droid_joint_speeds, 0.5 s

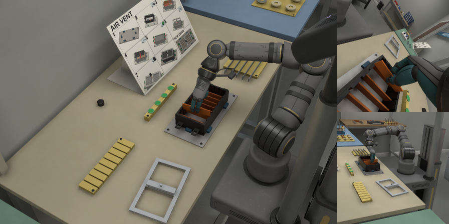R joints 105 61 100 120 -18 70 -87, 348 -47 933, 11 9 -99, -2 100 9, 0, tips 12 33 105, 19 45 105, 5 46 105. Torso joints 474. Base. Camera -81 847 1922, 37 -60 -71, -86 -51 -2

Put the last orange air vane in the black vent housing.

[0.02, 0.00, 0.01, 0.02, 0.00, -0.05, 0.03, 1.00, 0.001, 0.002, -0.001, 0.001, 0.003, 0.003, 0.000, 0.000, 0.000, 0.000, 0.000, 0.000, 0.000]
